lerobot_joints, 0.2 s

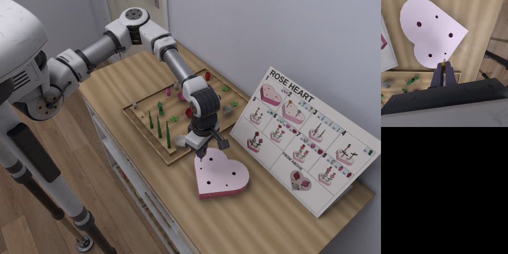R joints 4 98 95 115 85 82 -23, 456 -389 126, 0 1 -100, -100 9 0, 7. Torso joints 689. Base. Camera 3 -637 858, 55 35 -76, 54 -84 0
{"j1.pos": 3.9, "j2.pos": 98.1, "j3.pos": 95.2, "j4.pos": 115.0, "j5.pos": 84.6, "j6.pos": 82.4, "j7.pos": -22.8, "grip.pos": 6, "t1.pos": 689.0, "forward.pos": 0.0, "left.pos": 0.0, "turn_left.pos": 0.0}

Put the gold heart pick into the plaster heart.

{"j1.pos": 4.3, "j2.pos": 97.9, "j3.pos": 95.4, "j4.pos": 114.9, "j5.pos": 84.9, "j6.pos": 82.1, "j7.pos": -23.1, "grip.pos": 0, "t1.pos": 689.0, "forward.pos": -0.3, "left.pos": -0.1, "turn_left.pos": 0.0}
